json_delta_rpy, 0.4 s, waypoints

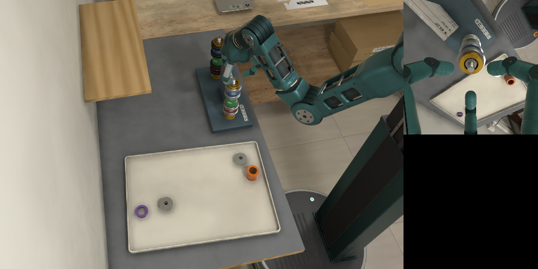R 374 -310 237, 0 -1 -100, -34 94 -1, 52, tips 0 -35 140, 30 17 140, -30 17 140. Base. Camera 645 484 1124, -12 -55 -83, -98 19 2

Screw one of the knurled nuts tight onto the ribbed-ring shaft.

{"arm": {"position": {"x": -0.3, "y": 0.3, "z": 1.4}, "rotation": {"roll": 0.1, "pitch": 0.2, "yaw": 0.0}, "grip": 0.48, "thumb": {"thumb_x": 0.0, "thumb_y": -14.3, "thumb_z": 8.7}, "index": {"index_x": 12.6, "index_y": 7.1, "index_z": 8.6}, "middle": {"middle_x": -12.5, "middle_y": 7.0, "middle_z": 8.5}}}
